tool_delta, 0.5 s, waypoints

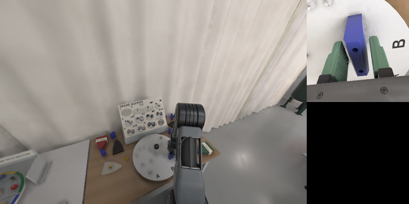R 150 744 447, 0 100 1, 39 1 -92, 34. Base. Camera 1643, 0 54 84, 100 0 0

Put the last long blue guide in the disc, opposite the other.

R455462443500500489505 B500500500
